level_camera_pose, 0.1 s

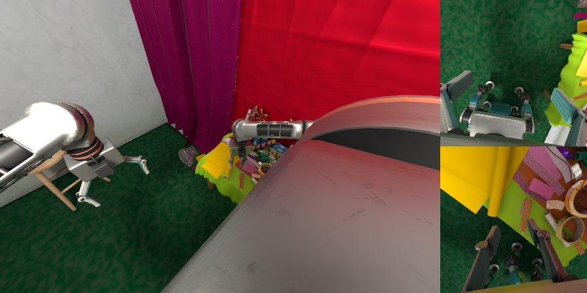R 98 673 483, 0 100 -1, 99 0 16, 55. L -317 446 234, 0 100 0, 69 0 72, 144. Head -46 47. Camera 812, 0 73 68, 100 0 0
R524668371500600499599500516055 L421612308500600500569500572144 E500500

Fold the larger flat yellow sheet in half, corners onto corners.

R521673382500600500600500498055
